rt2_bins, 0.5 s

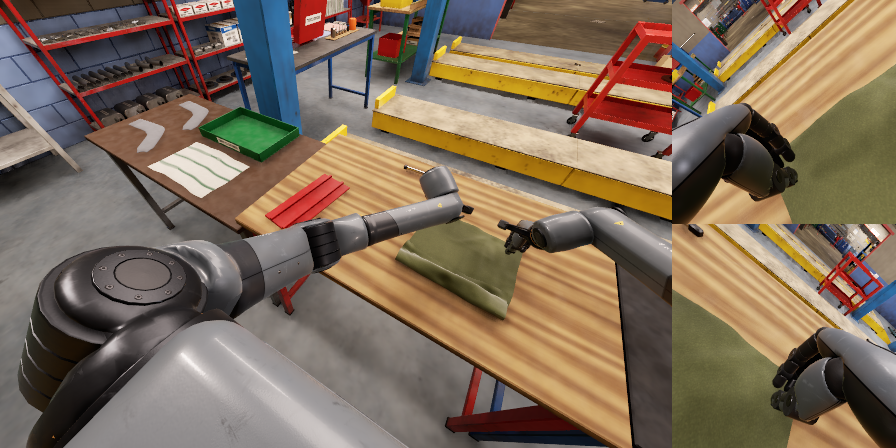R 725 -177 37, 1 0 -100, 100 -9 1, 5, tips 17 37 123, 24 57 124, 6 60 125, -14 64 122. L 744 44 38, 2 0 -100, -100 9 -2, 7, tips 17 -37 123, 25 -60 125, 6 -60 124, -13 -41 64. Base. Camera 116 40 620, 55 34 -76, 52 -85 0

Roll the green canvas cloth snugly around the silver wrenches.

0 141 126 126 128 137 128 165 128 124 128 128 133 128 128 132 127 128 129 128 142 127 123 130 136 128 165 128 132 128 128 126 128 128 124 128 128 128 129 128 128 128
